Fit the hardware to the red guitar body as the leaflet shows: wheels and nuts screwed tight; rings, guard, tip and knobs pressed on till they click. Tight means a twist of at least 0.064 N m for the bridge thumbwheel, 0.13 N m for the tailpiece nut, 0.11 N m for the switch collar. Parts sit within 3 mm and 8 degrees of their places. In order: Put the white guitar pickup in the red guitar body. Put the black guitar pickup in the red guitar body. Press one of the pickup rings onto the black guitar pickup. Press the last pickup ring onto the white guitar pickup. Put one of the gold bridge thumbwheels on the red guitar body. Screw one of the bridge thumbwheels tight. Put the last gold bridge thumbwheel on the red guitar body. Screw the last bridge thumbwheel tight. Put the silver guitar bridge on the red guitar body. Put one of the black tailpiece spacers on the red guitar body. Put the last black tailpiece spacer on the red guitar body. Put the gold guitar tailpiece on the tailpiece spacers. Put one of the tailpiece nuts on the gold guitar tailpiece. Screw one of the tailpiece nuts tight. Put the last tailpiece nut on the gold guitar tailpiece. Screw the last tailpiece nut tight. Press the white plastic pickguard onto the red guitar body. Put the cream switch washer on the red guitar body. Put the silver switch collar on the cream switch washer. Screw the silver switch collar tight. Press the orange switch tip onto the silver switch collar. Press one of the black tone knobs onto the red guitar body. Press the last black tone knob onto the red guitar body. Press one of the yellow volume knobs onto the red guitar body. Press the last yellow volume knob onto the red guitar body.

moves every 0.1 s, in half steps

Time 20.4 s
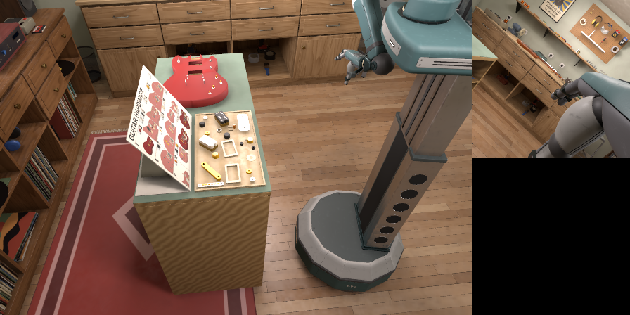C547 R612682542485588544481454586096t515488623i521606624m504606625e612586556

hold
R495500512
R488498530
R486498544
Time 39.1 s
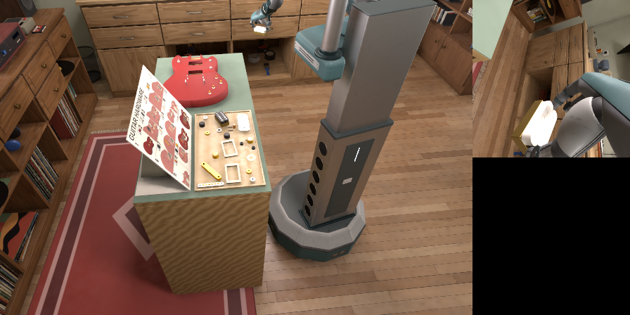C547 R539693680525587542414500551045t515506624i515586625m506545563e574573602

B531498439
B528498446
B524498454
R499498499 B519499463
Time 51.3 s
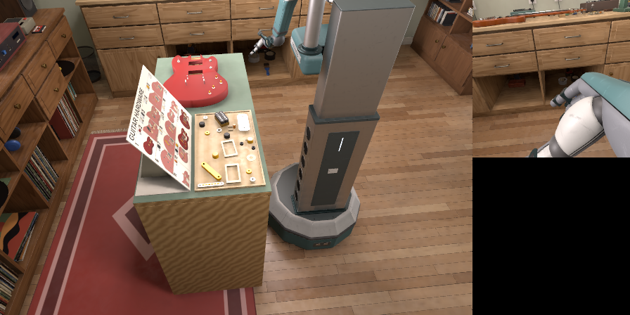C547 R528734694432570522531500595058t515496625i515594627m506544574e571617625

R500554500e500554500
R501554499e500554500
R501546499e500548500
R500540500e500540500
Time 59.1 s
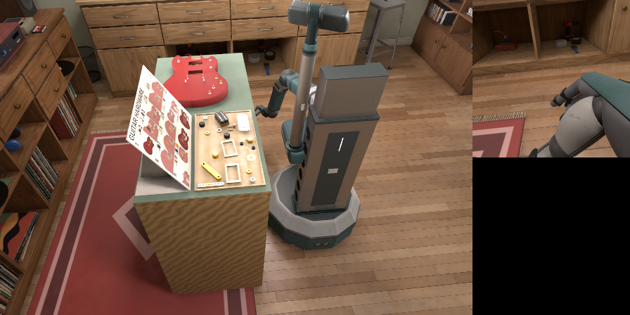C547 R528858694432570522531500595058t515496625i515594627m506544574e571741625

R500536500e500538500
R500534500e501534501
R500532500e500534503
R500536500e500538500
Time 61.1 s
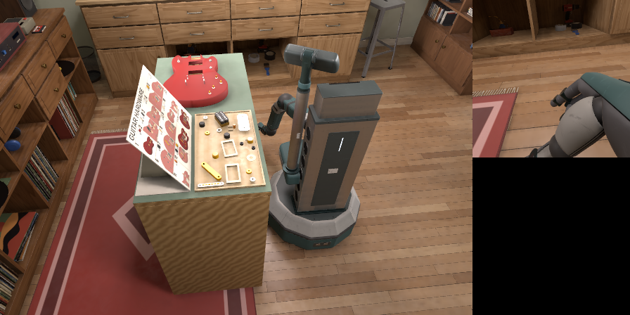C547 R528898694432570522531500595058t515496625i515594627m506544574e571781625

R500542500e500542500
R500538500e500540500
R500534500e500536503
R500538500e500538500
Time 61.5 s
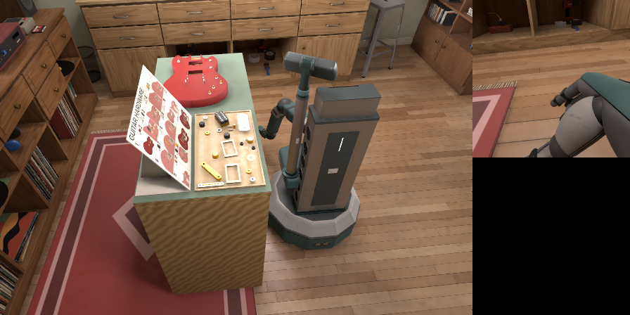C547 R528906694432570522531500595058t515496625i515594627m506544574e571789625

R500540500e500540500
R500536500e500536503
R500528500e500530503
R500522500e500522503
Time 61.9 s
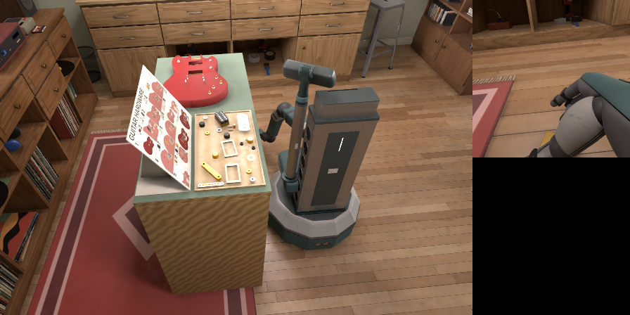C547 R528913694432570522531500595058t515496625i515594627m506544574e571797625

R500514500e500516500
hold
R500502500
Re497502500
hold
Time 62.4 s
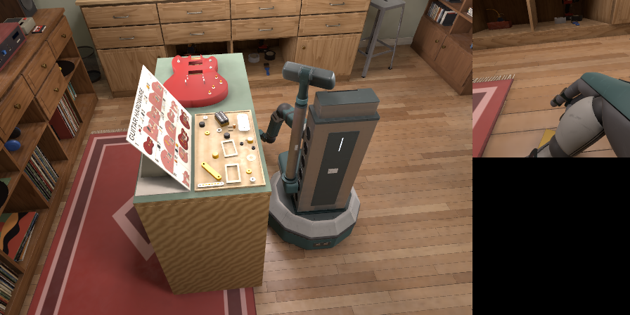C547 R528914694432570522531500595058t515496625i515594627m506544574e571799625

hold
R500518500
R500538500
R500554500
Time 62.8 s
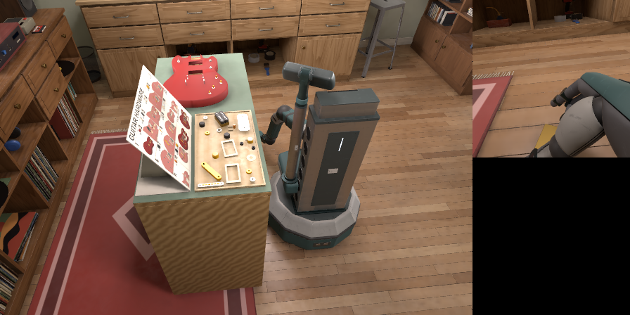C547 R528918694432570522531500595058t515496625i515594627m506544574e571802625

R500556500
R500552500
R501542501
R503534500
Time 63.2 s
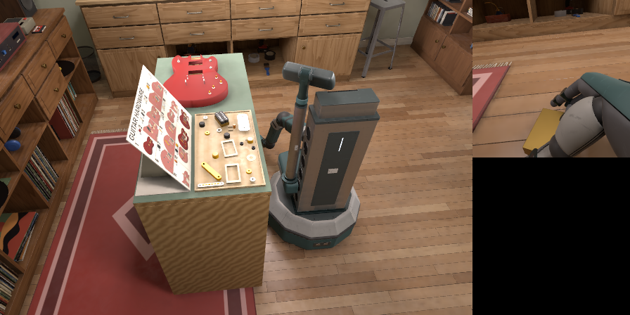C547 R528929694432570522531500595058t515496625i515594627m506544574e572813623

R503526500
R501514501
hold
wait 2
R500500500t500504500i500503499
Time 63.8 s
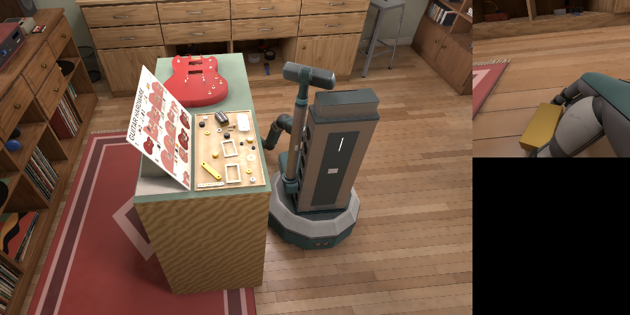C547 R528932695432570522531500595056t515498625i515594627m506544574e572817623

hold
Rt500504500
Rt500503500i500504498
Rt500504500i500504498
Ri500509498
Rt500503500
Rt500503500
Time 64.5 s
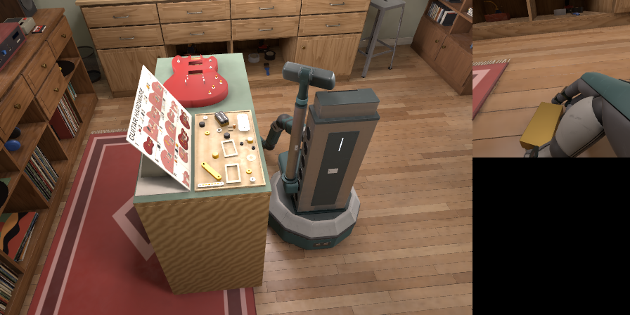C547 R528932694432570522531500595053t515504625i515600626m506544574e572817623

Rt500503500
Rt500503500
Rt500503500
Rt500503500
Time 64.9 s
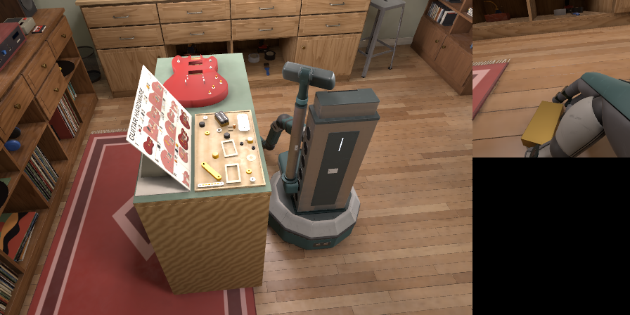C547 R528932694432570522531500595051t515506625i515601625m506544574e572817623

Rt500503500
Rt500503500
Rt500503500
Rt500503500
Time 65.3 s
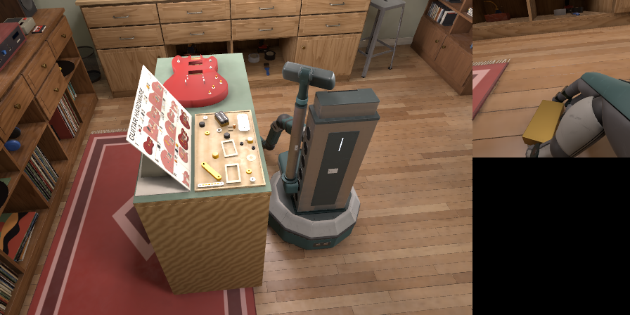C547 R528932695432570522531500595048t515509625i515601625m506544574e572817623

Rt500503500
hold
Rt500503500
hold
Rt500498500
Rt500502500i500496501
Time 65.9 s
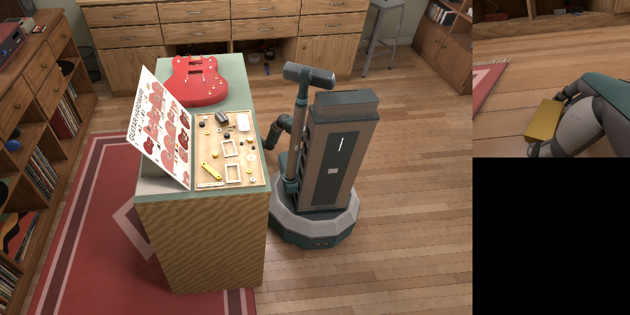C547 R528932695432570522531500595046t515511625i515601625m506544574e572817623

Rt501508499i500491502m500500497
Rt501512499i500487503
Rt501513499i500491502m500500497
Rt501514499m500500497
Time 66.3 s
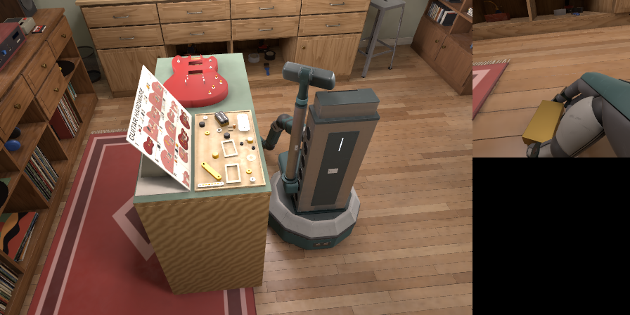C547 R528932695432570522531500595044t515511625i516595627m506544571e572817623

Rm500500497
Rt500514499m500500497
hold
Rm500500497
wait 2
Rm500501497
